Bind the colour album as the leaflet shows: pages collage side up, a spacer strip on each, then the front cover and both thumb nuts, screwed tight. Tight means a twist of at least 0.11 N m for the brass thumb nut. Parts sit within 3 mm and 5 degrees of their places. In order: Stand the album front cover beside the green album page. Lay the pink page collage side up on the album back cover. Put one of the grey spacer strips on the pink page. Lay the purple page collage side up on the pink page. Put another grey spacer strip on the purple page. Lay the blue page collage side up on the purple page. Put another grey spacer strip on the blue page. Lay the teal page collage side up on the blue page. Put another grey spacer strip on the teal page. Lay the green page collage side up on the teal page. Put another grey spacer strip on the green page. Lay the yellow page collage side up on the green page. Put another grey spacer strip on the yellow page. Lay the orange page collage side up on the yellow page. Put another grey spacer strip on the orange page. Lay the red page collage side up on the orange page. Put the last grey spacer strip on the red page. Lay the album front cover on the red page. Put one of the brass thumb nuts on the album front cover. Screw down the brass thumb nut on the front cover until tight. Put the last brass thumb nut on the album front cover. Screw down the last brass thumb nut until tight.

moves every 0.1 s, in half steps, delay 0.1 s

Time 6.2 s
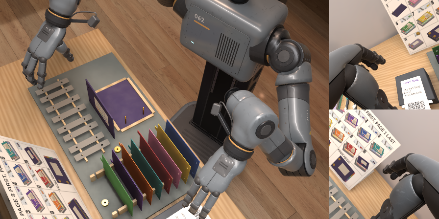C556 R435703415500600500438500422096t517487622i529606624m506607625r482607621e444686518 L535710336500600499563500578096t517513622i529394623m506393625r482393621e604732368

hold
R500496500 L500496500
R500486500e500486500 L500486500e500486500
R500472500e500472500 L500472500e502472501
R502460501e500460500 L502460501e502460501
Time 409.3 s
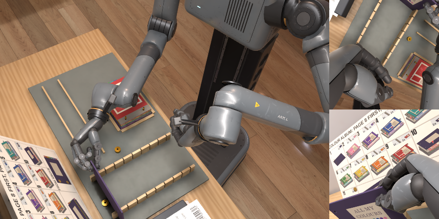C556 R463746366537533413409494459002t516537625i524555626m506555625r487540567e510735496 L519711386470536588505408539005t517464624i524442624m506442624r486442621e623693371

R500500500t504529488i499488495m500491494r500500497
Rt506537481i499483493m500486491
Ri499482492m500485491r500500497
Ri498481491r500500497
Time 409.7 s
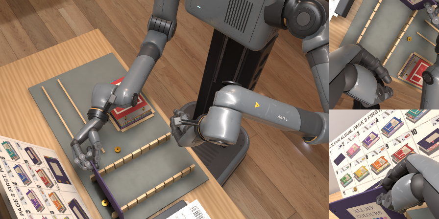C556 R463746366537533413409494459000t516540624i524555625m506554624r487540564e510735496 L519711386470536588505408539005t517464624i524442624m506442624r486442621e623693371

Rr500500497
Rr500500497
hold
R498498499r500501497
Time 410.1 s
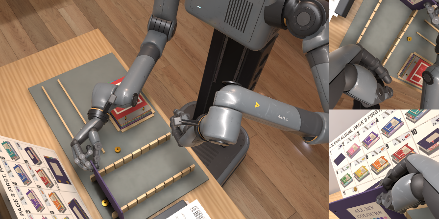C556 R463746366537533413409494459000t516540623i524555625m506554624r487540560e510735496 L519711386470536588505408539005t517464624i524442624m506442624r486442621e623693371

R498492499
R497486501
R497478501t506534482r500501499
R496474502e488500505
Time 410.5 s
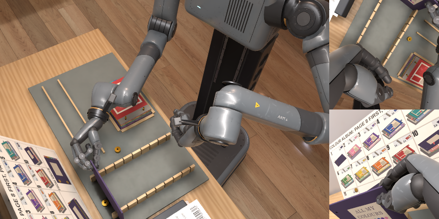C556 R463744366537534413409494459000t516540624i524555625m506554624r487542557e510735496 L519711386470536588505408539005t517464624i524442624m506442624r486442621e623693371

R498468503e484500507
R499468502e485498506
R501470498e481498505
R499468502e474498509
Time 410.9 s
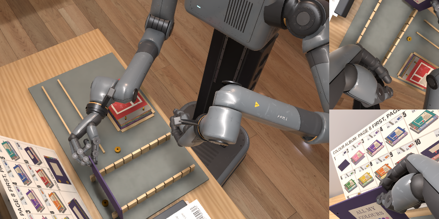C556 R462738366537534413409494459000t516540623i524555625m506554624r487542557e508734497 L519711386470536588505408539005t517464624i524442624m506442624r486442621e623693371

R496468507e476498514
R484472523e476498523
R471480543
R460490562
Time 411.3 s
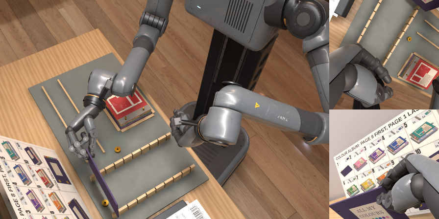C556 R460732369537534413409494459000t516540623i524555625m506554624r487542557e502734500 L519712386470536588505408539005t517464624i524442624m506442624r486442621e623693371

R452496572
R450498575
R450496575
R449494574
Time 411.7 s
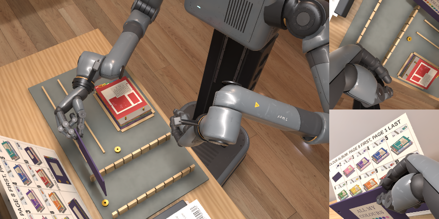C556 R448731387537534413409494459000t516540623i524555625m506554624r487542557e492730518 L519711386470536588505408539005t517464624i524442624m506442624r486442621e623693371

R448496576
R449496577
R455496576501500498500
R464496567504500493500
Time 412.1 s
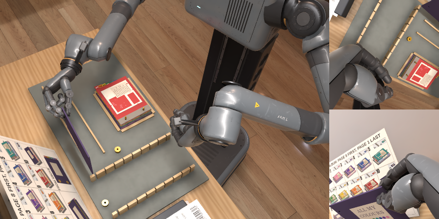C556 R438730403537534413409494459000t516540623i524554625m506554624r487542557e484721534 L519711386470536588505408539005t517464624i524442624m506442624r486442621e623693371

R481498558511500485500
R497500549516500479500e477450549
R512500544519502474500e484454544
R519500540520502472500e487458539
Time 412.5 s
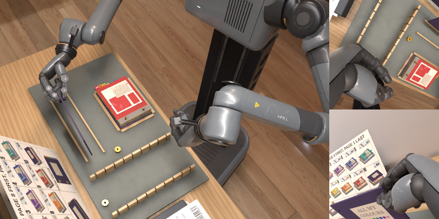C556 R436730415541537417409512460000t516540623i524554625m506554624r487542557e479710545 L519711386470536588505408539005t517464624i524442624m506442624r486442621e623693371

R518500542520500472500e487458534
R518502542521500471500e486454533
R520502541523500472500e485450531
R520500541522502473500e484450528
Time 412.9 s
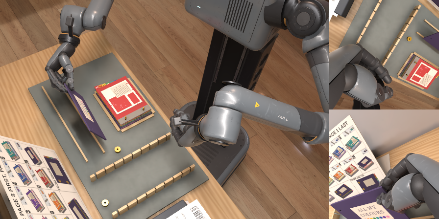C556 R441730424549540422414537465000t516540623i524554625m506554624r487542557e477701553 L519711386470536588505408539005t517464624i524442624m506442624r486442621e623693371

R520502541520502472500e486450524
R519506539521500471500e489456519
R520508537523500472500
R522512533523500472500
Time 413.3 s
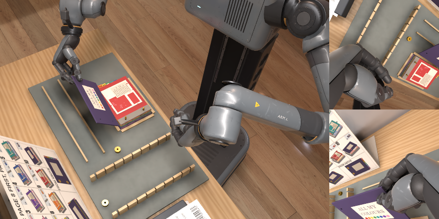C556 R445731432555541427422557473000t516540623i524554625m506554624r487542557e475694556 L519711386470536588505408539005t517464624i524442624m506442624r486442621e623693371

R524518530521500471500
R523520529520500472500
R523522529522502473500
R523522529523502472500
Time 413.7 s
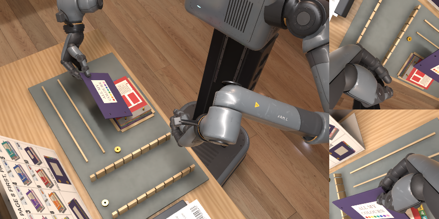C556 R451736439564539434438577486000t516540623i524554625m506554624r487542557e473688558 L519711386470536588505408539005t517464624i524442624m506442624r486442621e623693371

R523524529521500471500
R521524528520500472500
R519524527522500473500t507533483r500501499
R518526522522500473500
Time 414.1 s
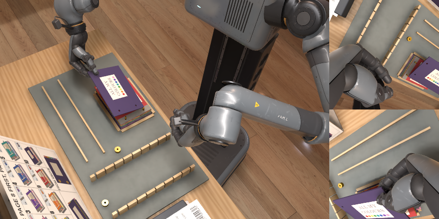C556 R456741446571535439456590500000t516540623i524554625m506554624r486542557e471686557 L519711386470536588505408539005t517464624i524442624m506442624r486442621e623693371

R513530514519502474500
R505532507518502476500
R501532503517500478500
R500528500514500480500
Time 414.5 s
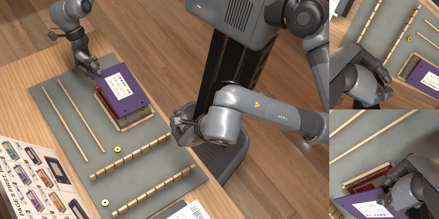C556 R457747448576530443471595512000t516540624i524554625m506554624r486543556e468687554 L519711386470536588505408539005t517464624i524442624m506442624r486442621e623693371

R498520499510500487500
R498510499507500492500
hold
R502500501
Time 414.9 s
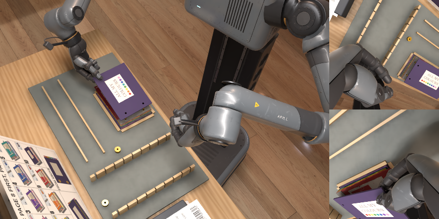C556 R457751448579527445480596518000t516540624i524554625m506554624r486543556e465690549 L519711386470536588505408539005t517464624i524442624m506442624r486442621e623693371

hold
hold
R500500500500502500500
R502502501
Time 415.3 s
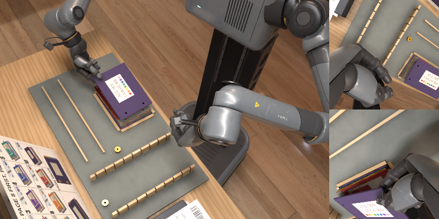C556 R457751448579527445480596518000t516540624i524554625m506554624r486543556e465690549 L519711386470536588505408539005t517464624i524442624m506442624r486442621e623693371

R503504499498502499500
R503506499498504496500
R503506499498504496500
R503506499499504497500
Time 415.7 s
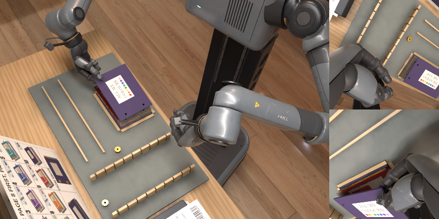C556 R458752448578525442482597518000t516540624i524554625m506554624r486543556e466691550 L519711386470536588505408539005t517464624i524442624m506442624r486442621e623693371

R503506499499504497500
R504506500498504496500
R504504500
R503502499
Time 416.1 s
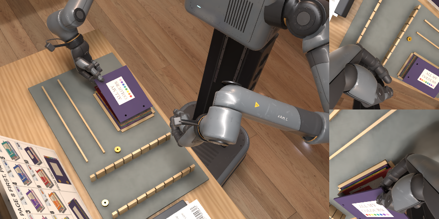C556 R458753447577523440484597517000t516540624i524554625m506554624r486543556e467692550 L519711386470536588505408539005t517464624i524442624m506442624r486442621e623693371

hold
R500500500
R500500500
R500500500500502500500
hold
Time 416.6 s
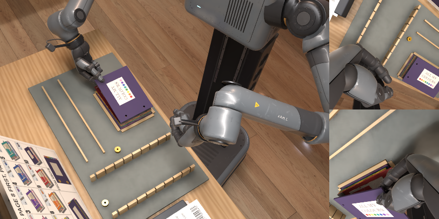C556 R459753447576523440484597517000t516540624i524554625m506554624r486543556e467692550 L519711386470536588505408539005t517464624i524442624m506442624r486442621e623693371

hold
R500500500
R500502500
R501504498
R501504498
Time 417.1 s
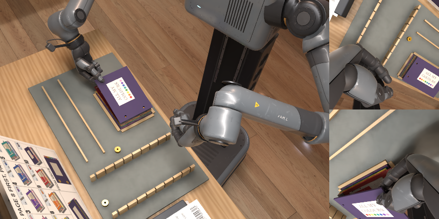C556 R459754447576523439484597517000t516540624i524554625m506554624r486543556e468692550 L519711386470536588505408539005t517464624i524442624m506442624r486442621e623693371

R500504500
R498504499
R500504500
R500504500
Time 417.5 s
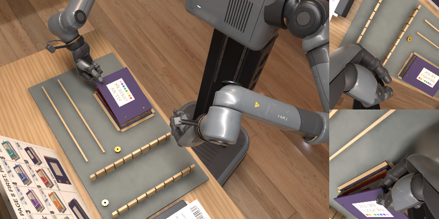C556 R458755447576523439484597517000t516540624i524554625m506554624r486543556e468693550 L519711386470536588505408539005t517464624i524442624m506442624r486442621e623693371

R500504500
R500502500
hold
hold
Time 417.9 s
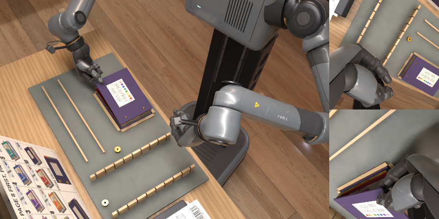C556 R458755447576523439484597517000t516540624i524554625m506554624r486543556e468693550 L519711386470536588505408539005t517464624i524442624m506442624r486442621e623693371

hold
R502500501
hold
R499500502502500501500
R499500502
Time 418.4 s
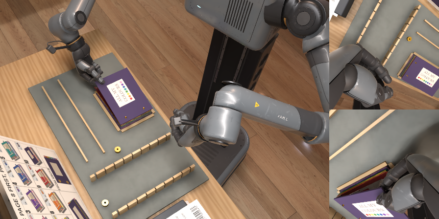C556 R459755447576523439484597518000t516540624i524554625m506554624r486543556e468693550 L519711386470536588505408539005t517464624i524442624m506442624r486442621e623693371

hold
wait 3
Rt504518493i499490496m500492496
Rt500499500i500499500m500499500
Ri500501500m500501500
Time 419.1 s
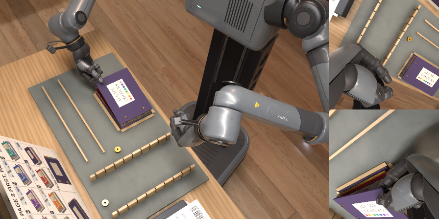C556 R458755447576524439484597518000t516539624i524555625m506554624r486543556e468693550 L519711386470536588505408539005t517464624i524442624m506442624r486442621e623693371

Rt500499500i500502500m500502500
Rt500499500i500502500m500502500
Rt500497500i500503500m500503500r500500501
Rt500494500i501506500m500507500r500498504
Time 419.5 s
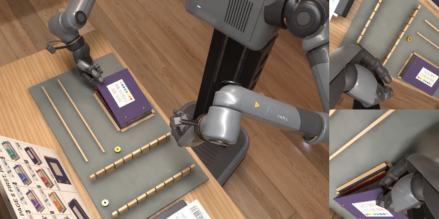C556 R458755447576524439484597518003t516537624i524557625m506557624r486543556e468693550 L519711386470536588505408539005t517464624i524442624m506442624r486442621e623693371

Rt501495500r500497506
Rr500498507
Rr500499506
Rr500500504
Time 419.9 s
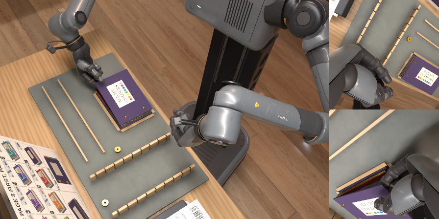C556 R458755447576524439484597518014t517532624i525563625m506563624r487540564e468693550 L519711386470536588505408539005t517464624i524442624m506442624r486442621e623693371

hold
Rr500500501
Rm500499501
hold
Rm500499500
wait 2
R500500500501500503500
R500502500503500506500
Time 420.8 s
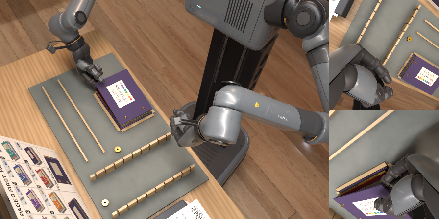C556 R458755447576524439484597518014t517532624i525563625m506562625r487540566e468693550 L519711386470536588505408539005t517464624i524442624m506442624r486442621e623693371

R501502503507500508500
R502500501508500509500
R500500500508500509500
R500500500507500511500
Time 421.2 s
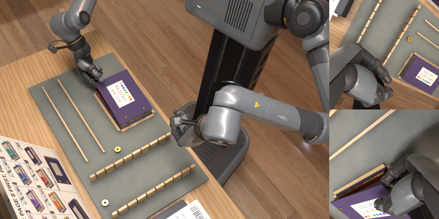C556 R458756448574532441478595523014t517532624i525563625m506562625r487540566e466690550 L519711386470536588505408539005t517464624i524442624m506442624r486442621e623693371

R500502500507500511500
R500502500507500511500
R500500500509500512500
R499502502510500510500
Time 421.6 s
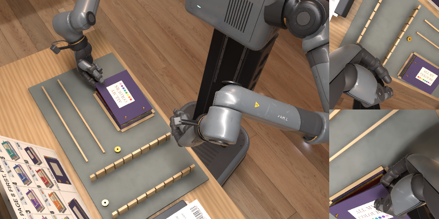C556 R458757448571541443470591528014t517532624i525563625m506562625r487540566e465688550 L519711386470536588505408539005t517464624i524442624m506442624r486442621e623693371

R499502502508500509500
R498500503507500508500
R496500507
R493500512
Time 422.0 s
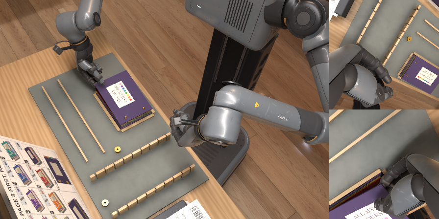C556 R458757448568549446464587534014t517532624i525563625m506562625r487540566e464687550 L519711386470536588505408539005t517464624i524442624m506442624r486442621e623693371

R491500516
R491502516
R489504515
R489504515
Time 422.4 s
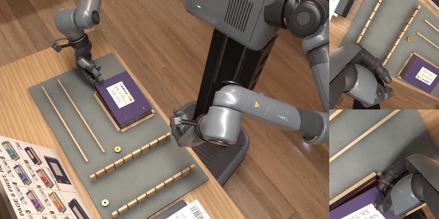C556 R456758451568549446464587534014t517532624i525563625m506562625r487540566e465686551 L519711386470536588505408539005t517464624i524442624m506442624r486442621e623693371

R489504515
R491504516502500501500
R491504516
R491502516
